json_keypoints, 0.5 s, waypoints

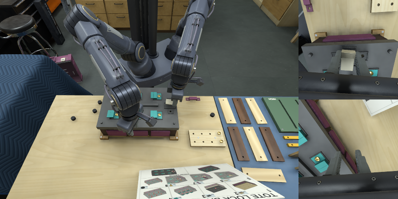R 433 -432 202, 0 0 -100, 49 -87 0, 30. L 409 -182 170, -1 1 -100, 72 -69 -1, 29. Base. Camera 692 -527 770, -49 33 -81, 57 82 -1
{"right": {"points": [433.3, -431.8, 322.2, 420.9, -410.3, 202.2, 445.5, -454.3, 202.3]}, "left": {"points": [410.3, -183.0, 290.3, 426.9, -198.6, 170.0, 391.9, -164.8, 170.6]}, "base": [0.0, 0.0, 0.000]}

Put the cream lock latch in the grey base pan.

{"right": {"points": [433.3, -431.8, 322.1, 420.8, -410.2, 202.0, 445.5, -454.2, 202.2]}, "left": {"points": [409.5, -187.5, 279.6, 416.9, -193.2, 159.6, 400.6, -181.3, 159.7]}, "base": [0.0, -0.1, 0.000]}
